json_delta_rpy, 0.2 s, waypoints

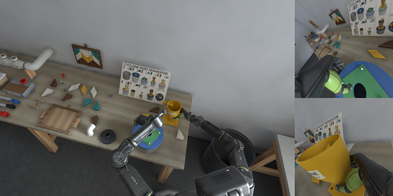R 689 -150 74, 26 81 -52, 95 -30 1, 67, tips 14 7 125, 21 91 125, 4 89 125, -13 84 122, -28 86 109. L 577 143 214, -3 1 -100, -86 -51 2, 56, tips 15 -11 124, 21 -82 126, 4 -82 125, -12 -83 121, -28 -85 110. Base. Camera 21 362 1314, 56 -23 -80, -28 -96 7

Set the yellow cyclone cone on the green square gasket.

{"right": {"position": {"x": -2.2, "y": 4.5, "z": 32.3}, "rotation": {"roll": 0.1, "pitch": 0.1, "yaw": -0.5}, "grip": 0.55, "thumb": {"thumb_x": 3.4, "thumb_y": 34.6, "thumb_z": -5.6}, "index": {"index_x": -0.4, "index_y": -26.6, "index_z": -2.0}, "middle": {"middle_x": 0.1, "middle_y": -8.4, "middle_z": -0.9}, "ring": {"ring_x": 0.0, "ring_y": -0.2, "ring_z": 0.0}, "little": {"little_x": 0.0, "little_y": 0.1, "little_z": 0.0}}, "left": {"position": {"x": -0.7, "y": 24.5, "z": 19.9}, "thumb": {"thumb_x": 0.0, "thumb_y": -0.3, "thumb_z": 0.0}, "index": {"index_x": 0.0, "index_y": -0.6, "index_z": 0.0}, "middle": {"middle_x": 0.0, "middle_y": -0.1, "middle_z": 0.0}, "ring": {"ring_x": 0.0, "ring_y": -0.1, "ring_z": 0.0}, "little": {"little_x": 0.1, "little_y": -0.2, "little_z": 0.0}}}
